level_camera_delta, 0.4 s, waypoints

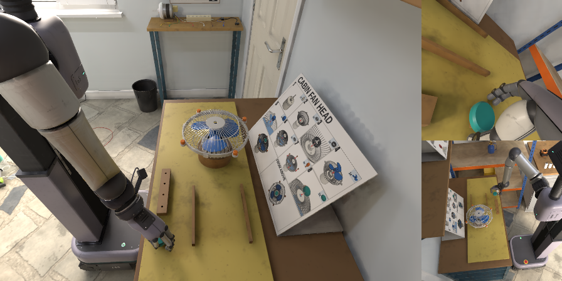R -127 594 255, 0 100 -1, 85 0 -53, 58, tips 12 4 105, 20 74 106, 5 74 105, -8 34 55. Base. Camera 630, 1 69 72, 100 -1 0

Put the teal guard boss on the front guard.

R500501500500500499491t500505500i500497500m500495501r500500500 B500500500
